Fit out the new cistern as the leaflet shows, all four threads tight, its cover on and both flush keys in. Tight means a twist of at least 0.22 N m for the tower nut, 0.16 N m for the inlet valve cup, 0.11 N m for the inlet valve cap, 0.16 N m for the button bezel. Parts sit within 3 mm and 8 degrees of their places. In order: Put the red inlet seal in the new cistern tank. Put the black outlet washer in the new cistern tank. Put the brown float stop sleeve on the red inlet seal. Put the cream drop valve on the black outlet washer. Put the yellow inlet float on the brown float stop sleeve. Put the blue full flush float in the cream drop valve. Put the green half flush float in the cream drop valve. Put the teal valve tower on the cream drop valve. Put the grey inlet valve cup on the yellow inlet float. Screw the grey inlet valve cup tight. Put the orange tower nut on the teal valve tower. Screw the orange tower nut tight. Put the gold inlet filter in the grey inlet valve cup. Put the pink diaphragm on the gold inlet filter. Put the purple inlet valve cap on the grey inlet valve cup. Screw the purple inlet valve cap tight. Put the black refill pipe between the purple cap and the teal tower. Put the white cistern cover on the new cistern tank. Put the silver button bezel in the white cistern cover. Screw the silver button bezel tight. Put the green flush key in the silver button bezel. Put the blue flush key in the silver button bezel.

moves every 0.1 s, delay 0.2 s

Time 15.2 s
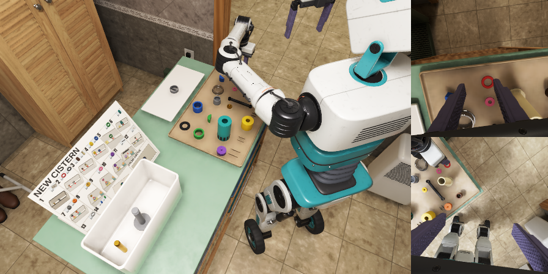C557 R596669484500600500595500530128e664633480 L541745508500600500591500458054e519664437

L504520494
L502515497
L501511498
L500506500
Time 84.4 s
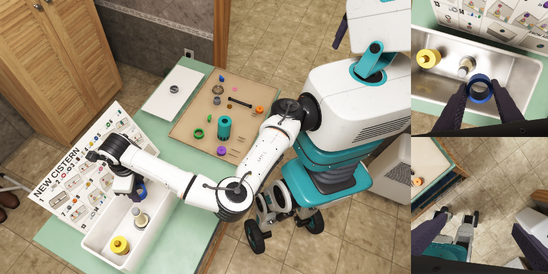C557 R640671471500600500595500530128e711627468 L447707334500600500504500600047e516650306

L488522478
L489526481e497512501
L494525489
L498522497
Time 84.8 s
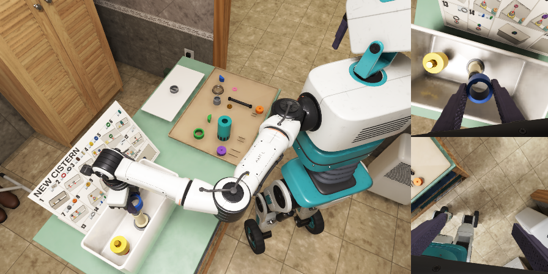C557 R640671471500600500595500530128e711627468 L442716325501600501504499600047e515653307

L500517500
L500513500
L500517500
L500523500
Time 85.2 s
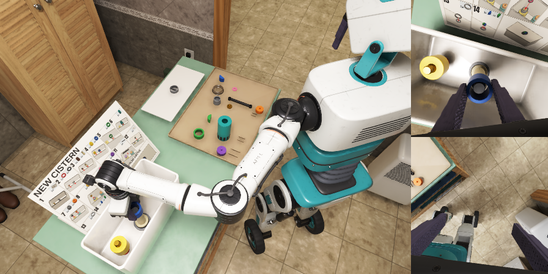C557 R640671471500600500595500530128e711627468 L442725324500600500504500600047e515656307

L500528500
L500530500e499513501
L500530500e500514501
L500528500e498511502
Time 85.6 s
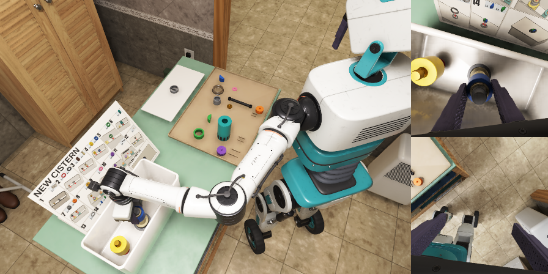C557 R640671471500600500595500530128e711627468 L442737324500600500504500600047e514660307

L500521500e498508502
L500513500
L500506500
hold
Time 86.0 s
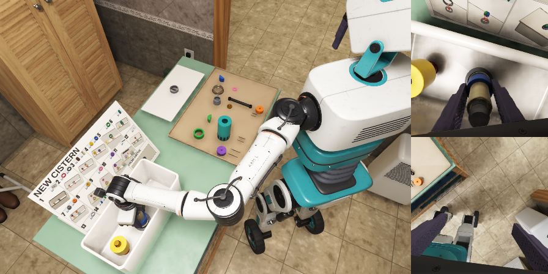C557 R640671471500600500595500530128e711627468 L442746324500600500504500600047e514664308

hold
L500500500500500500524
hold
hold
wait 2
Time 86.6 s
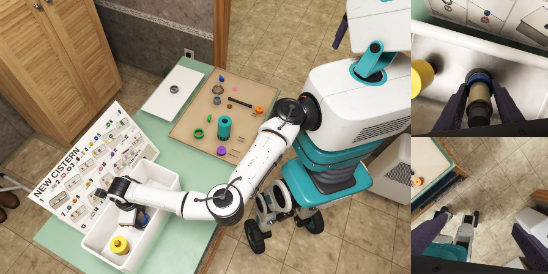C557 R640671471500600500595500530128e712627468 L442747324500600500504500600057e514664308

hold
L500498500
L500486500
L501472500
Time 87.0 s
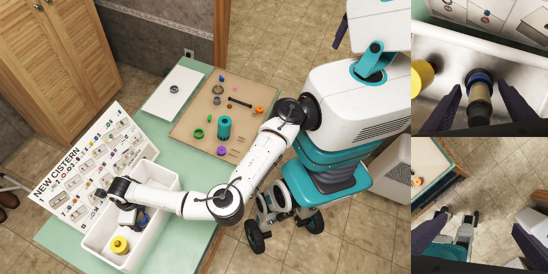C557 R640671471500600500595500530128e712627468 L442747324500600500504500600071e514664308

L502459502
L503451505e503485497
Re500499499 L505450511e503486498
L509454518e502485499
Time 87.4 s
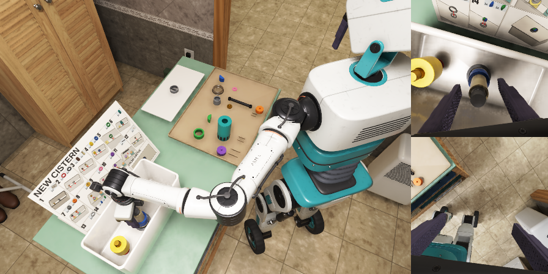C557 R640671471500600500595500530128e711627468 L443729325500600500504500600071e515658306

L516464529e502489499
L521475540e502494499
L523483545
L524488547
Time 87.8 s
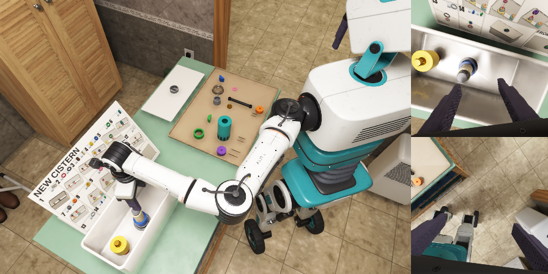C557 R640671471500600500595500530128e712627468 L450712340499600500504500600071e517653306

L525494548
L525498548501499499500e490501507
L525500548e487504509
L525502548
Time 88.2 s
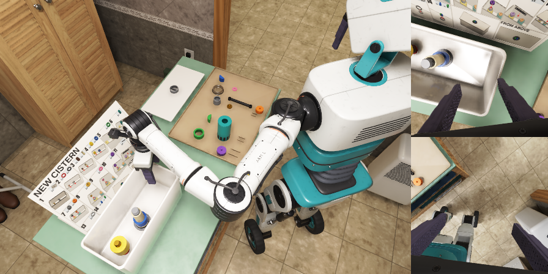C557 R640671471500600500595500530128e712627468 L460709358499600499503501600071e514651307

L524508547
L524515545500500499500
L523521543
L522524542e479505521
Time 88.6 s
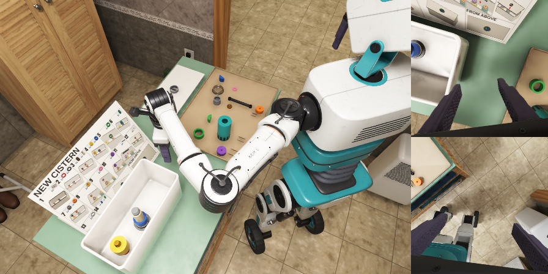C557 R640671471500600500595500530128e712626468 L470713379500600499503501600071e506651314

L522526541
L521526541
L521526541
L521526541
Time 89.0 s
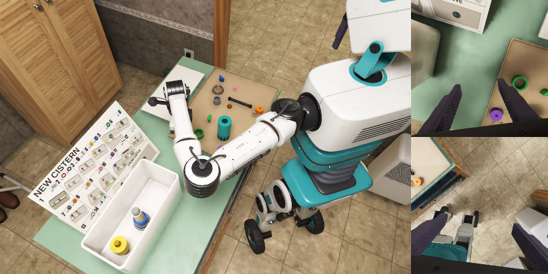C557 R640671471500600500595500530128e712627468 L480724398500600499503501600071e496653325

L521526541
L521525539
L517521532
L512515523
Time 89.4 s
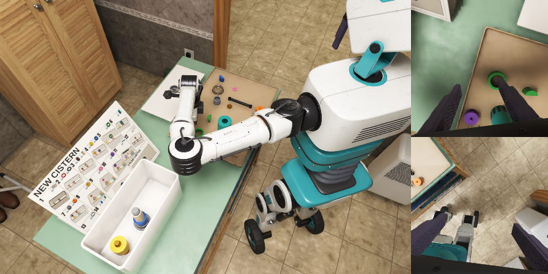C557 R640671471500600500595500530128e712627468 L491737418500600499503501600071e486656343

L506507512
hold
L500500500
L500500500
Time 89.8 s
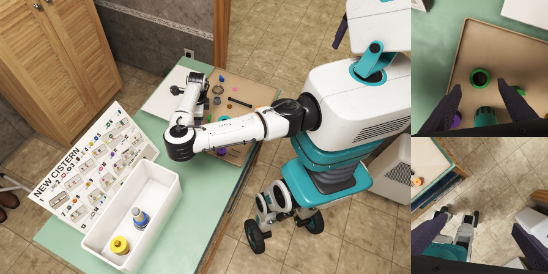C557 R640671471500600500595500530128e712627468 L493740423500600500503500600071e484658350

L500502500500499500500
L499512500
L498523501
L499527500
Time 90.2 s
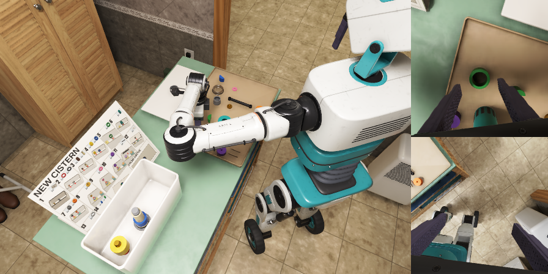C557 R640671471500600500595500530128e712627468 L493742423500600500502500600071e484658350

L499526500
L500520500
L500513500
L500507500
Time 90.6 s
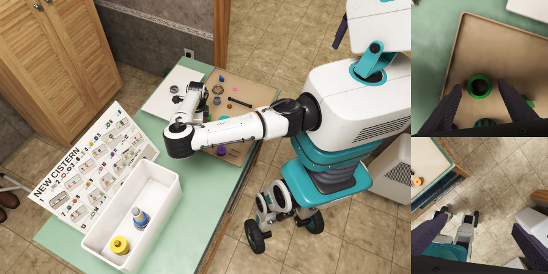C557 R640671471500600500595500530128e712627468 L492754423500600500502500600071e483660353

hold
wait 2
L500500500500500500460
L500500500500500500460
L500500500500500500460
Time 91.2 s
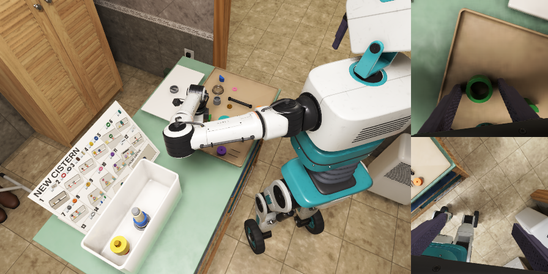C557 R640671471500600500595500530128e712627468 L492755423500600500502500600071e483660354

hold
L500500500500500500460
L500500500500500500460
L500500500500500500490
L500500500500500500490
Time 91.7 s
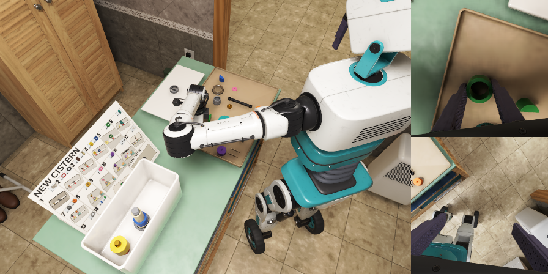C557 R640671471500600500595500530128e712627468 L492755423500600500502500600046e483660354

L499493499500500500490
L498482497
L495473489
L488468477
L484467468e513490461
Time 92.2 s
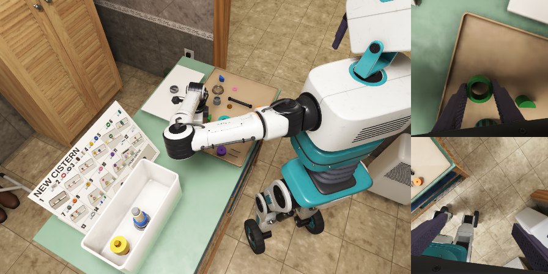C557 R640671471500600500595500530128e712627468 L491748421500600500502500600046e484658349

L482469463
L481471462
L481471461
L481471461
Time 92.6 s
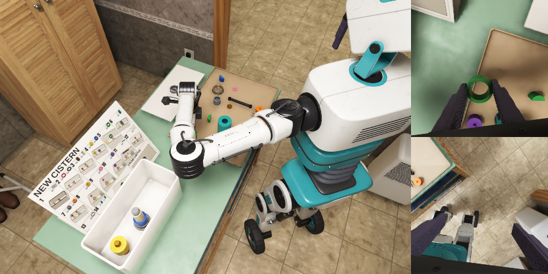C557 R640671471500600500595500530128e712627468 L483734405500600501502499600046e492653331

L480471461
L480471462e521500475
L480471462
L480473461500501500500
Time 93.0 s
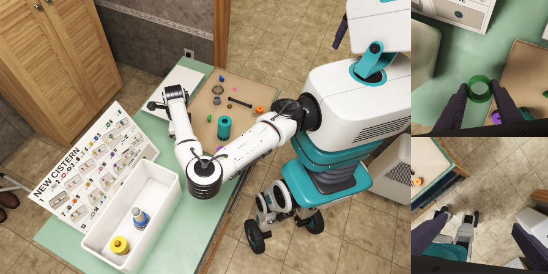C557 R640671471500600500595500530128e712627468 L475721387500600500502500600046e503651317

L480475459
L478481458
L477490456
L476496454e514500490
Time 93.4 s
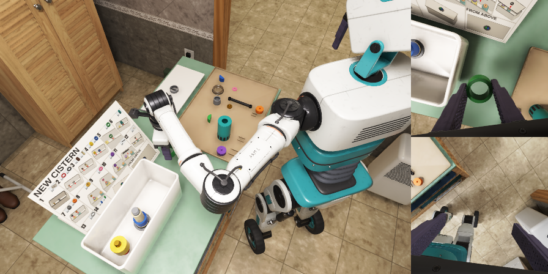C557 R640671471500600500595500530128e712627468 L466710369500600501503499600046e511650310

L476499453e511503492
L476501453e510502493
L477504454e506499496
L479505459499500501500e503500498
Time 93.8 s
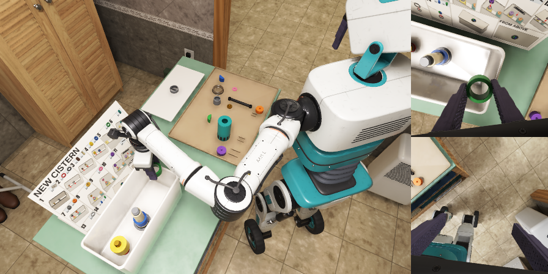C557 R640671471500600500595500530128e712627468 L455709348501600501503499600046e516650306

L483503469e502500499
L490502481e500500500
L496501492e500500500
Le500500500
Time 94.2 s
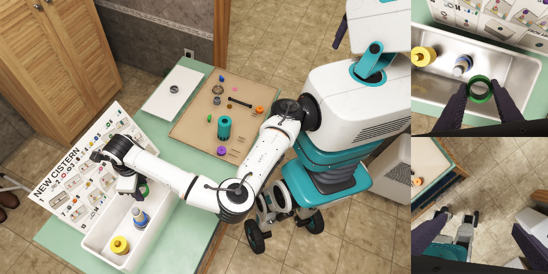C557 R640671471500600500595500530128e712627468 L448710334500600501503499600046e517650306

hold
hold
L494506490
L488513481
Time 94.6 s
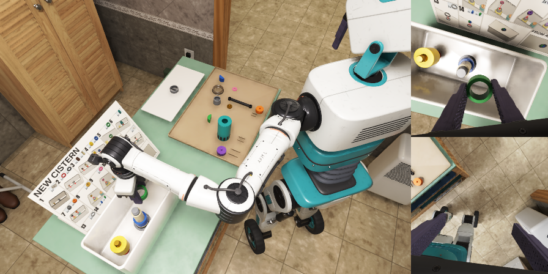C557 R640671471500600500595500530128e712627468 L448711334500600500503500600046e517650306

L486520479
L488525481
L493525489e497511501
L498522497
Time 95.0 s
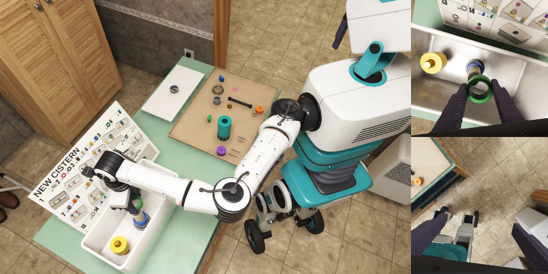C557 R640671471500600500595500530128e712627468 L442720324501600500503500600046e515653307

L500517500
L500513500
L500515500
L500521500
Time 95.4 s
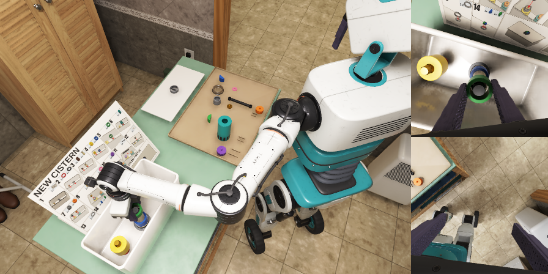C557 R640671471500600500595500530128e712627468 L442727324500600500503500600046e515656307

L500525500
L500525500e499512501
L500520500
L500513500
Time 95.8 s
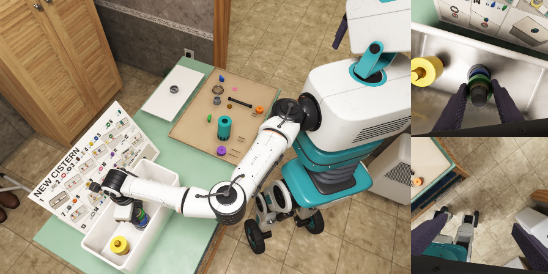C557 R640671471500600500595500530128e712627468 L442738324500600500503500600046e514660307

L500506499
hold
L500500500
hold
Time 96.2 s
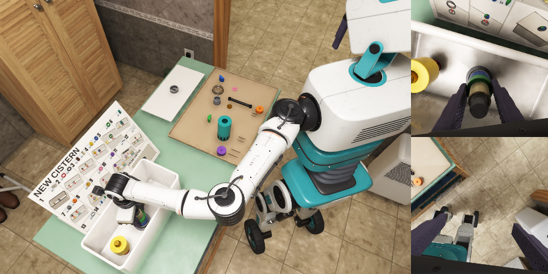C557 R640671471500600500595500530128e711627468 L442741324500600500503500600046e514661307

L500500500500500500534
hold
hold
hold
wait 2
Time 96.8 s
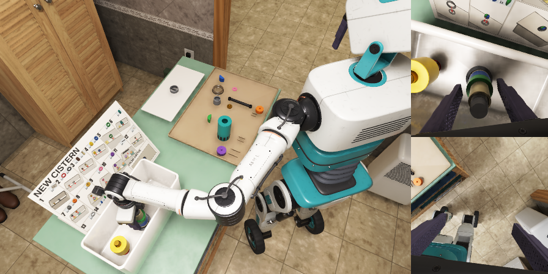C557 R640671471500600500595500530128e711627468 L442741324500600500503500600080e514661307

L501498500
L502486502
L504472505
L506460508e506487497
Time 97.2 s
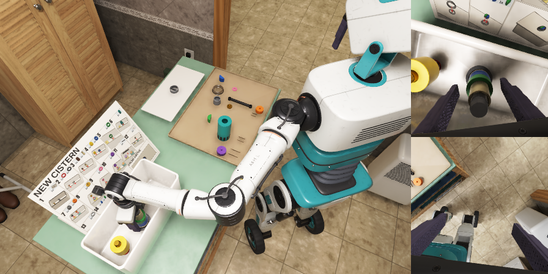C557 R640671471500600500595500530128e711627468 L442739324500600500503500600080e515660307

Re500499500 L509453511e506486496
L515456517e507484496
L521463526e507489496
L527472533
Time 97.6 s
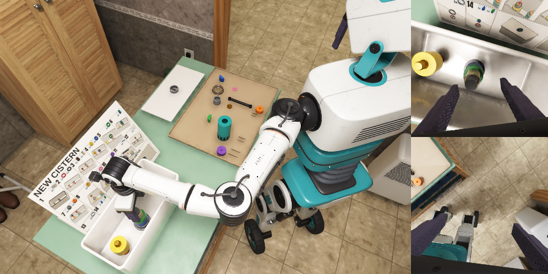C557 R640671471500600500595500530128e711627468 L447720330499600500503500600080e518653305

L531481538
L533489541
L534494542e502500499
L535498542e497502502
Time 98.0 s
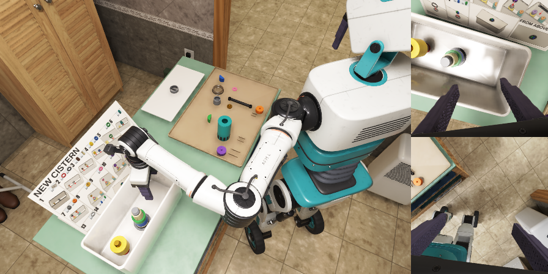C557 R640671471500600500595500530128e712626468 L459710346499600499503501600080e521650303

L534500542e494502503
L534501543
L535502543501501499500
L535504542
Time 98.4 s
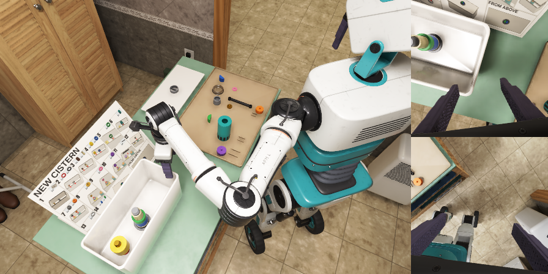C557 R640671471500600500595500530128e712626468 L474709364499600500503501600080e519650304

L534505542e478502516
L534506542e474505520
L534507542
L533507542
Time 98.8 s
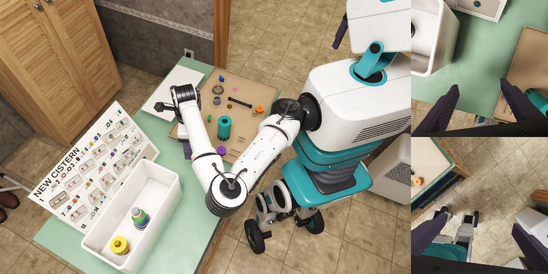C557 R640671471500600500595500530128e712627468 L490711383499600500504500600080e510650311

L533506541500500499500
L534506541
L534507541
L533507541
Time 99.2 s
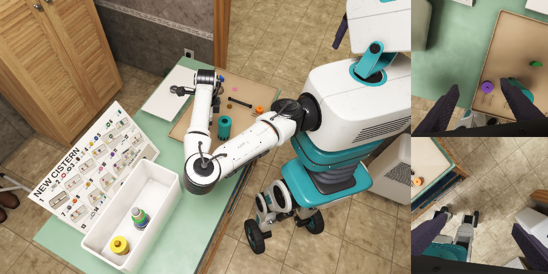C557 R640671471500600500595500530128e712627468 L504714402499600499504501600080e494651328

L532506539
L526505532
L519503523
L510501512
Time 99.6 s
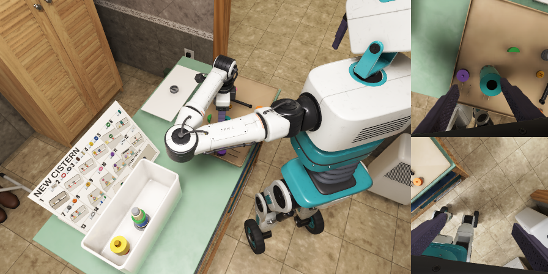C557 R640671471500600500595500530128e712627468 L518717419500600500504500600080e483657353

hold
hold
hold
L499514500500501500500
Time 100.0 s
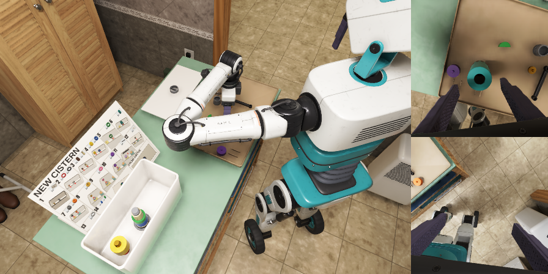C557 R640671471500600500595500530128e712627468 L520717422500600500503500600080e482658358

L498528501
L499536500
L499538500
L500534500
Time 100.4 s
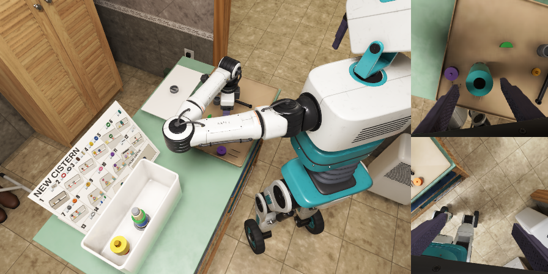C557 R640671471500600500595500530128e712627468 L520728422500600500504500600080e482660357

L500528500
L500521500
L500514500
L500507500
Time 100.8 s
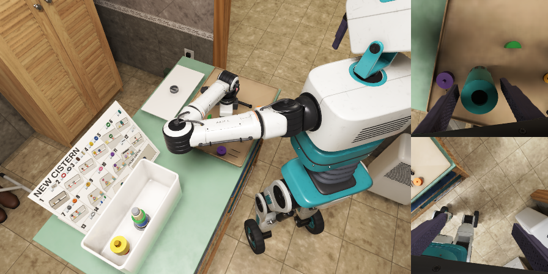C557 R640671471500600500595500530128e712627468 L520741422500600500504500600080e482662358

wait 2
L500499500500500500460
L500499500500500500460
L500500500500500500460
hold
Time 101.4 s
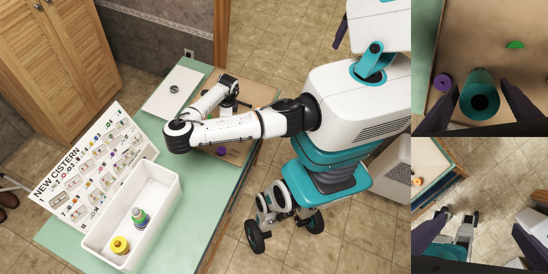C557 R640671471500600500595500530128e712627468 L520743422500600500504500600080e482662358

hold
hold
L500500500500500500460
L500500500500500500460
L500498500500500500490
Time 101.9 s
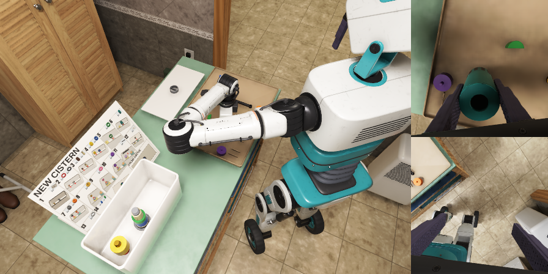C557 R640671471500600500595500530128e712627468 L520743422500600500504500600057e482662358

L498488498500500500490
L495478494500500500490
L487472484
L478469474
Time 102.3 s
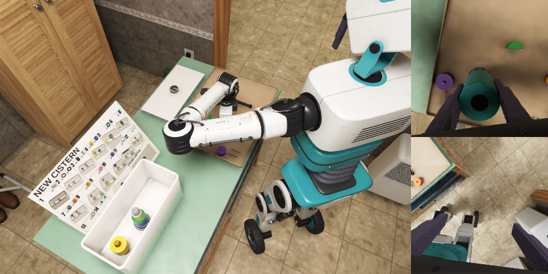C557 R640671471500600500595500530128e712627468 L519738421500600500504500600057e483660355

L473471468e518479450
L472474466e523484449
L471475465e527487451
L470475465e528490458
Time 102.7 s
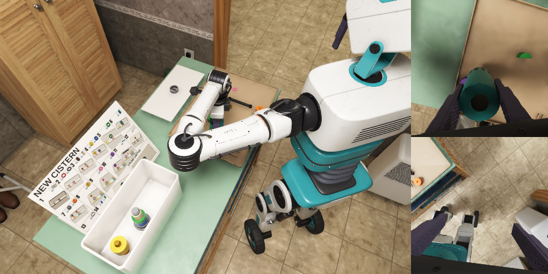C557 R640671471500600500595500530128e712627468 L506723405500600500505500600057e491651334

L470476465e528493464
L470476465
L470476465500500500500
L470475464
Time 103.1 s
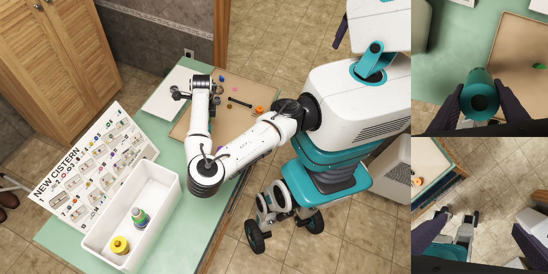C557 R640671471500600500595500530128e712627468 L495714391500600500504500600057e504648317

L470475464e520500484
L470476465e515500489
L469478465e512500491
L469480463
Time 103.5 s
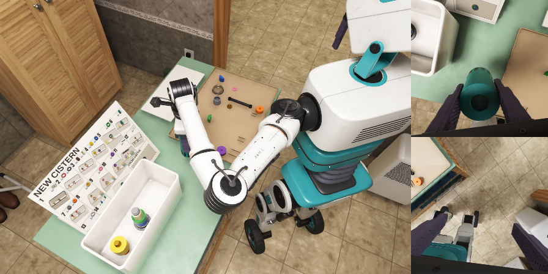C557 R640671471500600500595500530128e712627468 L481702375501600501504499600057e514647308

L468487462
L467494461499499501500
L466499460e503501498
L465501459e501502499
